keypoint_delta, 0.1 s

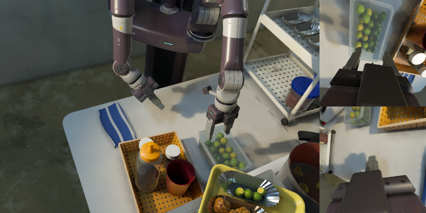R 80 816 739, 69 68 -24, -66 47 -58, 0. L 279 767 586, 5 99 -14, -92 -1 -39, 65. Camera 907, 7 74 67, 100 -9 0

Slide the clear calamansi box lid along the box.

R513499493506494501507495501 L522501497504500498504498497
